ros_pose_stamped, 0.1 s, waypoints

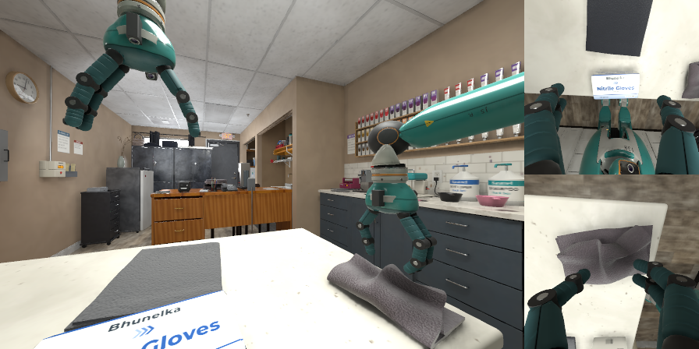R 439 -390 944, -1 0 -100, -99 -10 1, 60, tips 0 -39 145, 12 38 146, -12 38 146. L 504 53 1184, 0 0 -100, 0 -100 0, 126, tips 0 75 145, 12 -74 147, -12 -74 147. Head -20 0. Camera 193 -30 1105, 94 -33 0, -33 -94 0
right_pose: {position: {x: 0.4387, y: -0.3897, z: 0.9439}, orientation: {x: 0.743, y: -0.670, z: -0.004, w: 0.003}}
right_gripper: {position: 0.0603}
right_thumb: {thumb_x: 0.0000, thumb_y: -0.0395, thumb_z: 0.1454}
right_index: {index_x: 0.0115, index_y: 0.0383, index_z: 0.1464}
right_middle: {middle_x: -0.0115, middle_y: 0.0376, middle_z: 0.1461}
left_pose: {position: {x: 0.5044, y: 0.0535, z: 1.1837}, orientation: {x: -1.000, y: 0.000, z: -0.002, w: 0.002}}
left_gripper: {position: 0.1261}
left_thumb: {thumb_x: 0.0000, thumb_y: 0.0751, thumb_z: 0.1454}
left_index: {index_x: 0.0115, index_y: -0.0740, index_z: 0.1466}
left_middle: {middle_x: -0.0115, middle_y: -0.0740, middle_z: 0.1466}
head: {pan: -0.341, tilt: -0.004}

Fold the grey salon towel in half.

right_pose: {position: {x: 0.4533, y: -0.3906, z: 0.9099}, orientation: {x: 0.743, y: -0.670, z: -0.013, w: 0.016}}
right_gripper: {position: 0.0600}
right_thumb: {thumb_x: 0.0000, thumb_y: -0.0387, thumb_z: 0.1454}
right_index: {index_x: 0.0115, index_y: 0.0376, index_z: 0.1465}
right_middle: {middle_x: -0.0115, middle_y: 0.0379, middle_z: 0.1461}
left_pose: {position: {x: 0.5040, y: 0.0528, z: 1.1834}, orientation: {x: -1.000, y: 0.000, z: 0.000, w: 0.000}}
